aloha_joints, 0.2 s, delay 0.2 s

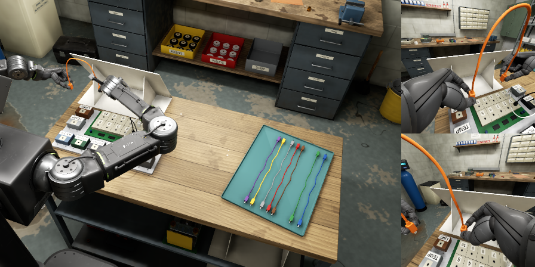R joints 84 38 -88 103 56 -42 93, 579 5 245, 0 67 -74, 100 0 0, 0, tips 12 30 104, 14 48 105, 6 37 52, -8 36 47, -18 35 43. L joints 78 61 -81 113 73 -39 71, 547 131 246, 0 -67 -74, -100 0 0, 0, tips 13 -31 104, 13 -50 105, 6 -38 53, -9 -36 47, -19 -35 43. Torso joints 797. Base. Camera -352 -693 1214, 65 18 -74, 32 -95 5
[1.366, 1.068, -1.406, 1.964, 1.266, -0.674, 1.243, 0.01, 0.013, -0.031, 0.104, 0.013, -0.050, 0.105, 0.006, -0.038, 0.053, -0.009, -0.036, 0.047, -0.019, -0.035, 0.043, 1.471, 0.656, -1.531, 1.796, 0.981, -0.736, 1.623, 0.00, 0.012, 0.030, 0.104, 0.014, 0.048, 0.105, 0.006, 0.037, 0.052, -0.008, 0.036, 0.047, -0.018, 0.035, 0.043, 0.797, 0.000, 0.000, 0.000]

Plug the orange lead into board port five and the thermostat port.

[1.337, 1.076, -1.412, 1.966, 1.248, -0.645, 1.243, 0.00, 0.014, -0.044, 0.099, 0.015, -0.037, 0.100, 0.006, -0.038, 0.053, -0.009, -0.036, 0.047, -0.018, -0.035, 0.043, 1.434, 0.654, -1.530, 1.805, 0.919, -0.721, 1.656, 0.00, 0.018, 0.057, 0.091, 0.019, 0.022, 0.090, 0.005, 0.037, 0.053, -0.008, 0.035, 0.047, -0.018, 0.035, 0.043, 0.797, 0.000, 0.000, 0.000]
